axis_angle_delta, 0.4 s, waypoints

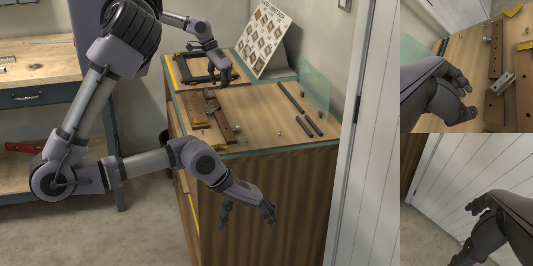R 257 -317 93, -1 -10 -100, 100 5 -2, 96, tips 15 -12 123, 26 105 124, 5 106 125, -16 106 122, -40 102 103. L 359 465 107, -3 11 -99, -60 79 11, 25, tips 15 -27 124, 22 -67 125, 5 -68 125, -11 -40 66, -27 -38 60. Base. Camera 31 -1135 843, 13 85 -51, 98 -18 -4

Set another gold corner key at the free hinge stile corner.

right position: 0.0 0.0 0.0
left position: -6.2 -10.4 -2.0; rotation: -0.16 0.00 -0.99 26.2; gripper: 2.6; thumb: 0.0 0.0 0.0; index: 0.0 0.0 0.0; middle: 0.0 0.0 0.0; ring: 0.0 0.0 0.0; little: 0.0 0.0 0.0
base: 0.0 0.0 0.0
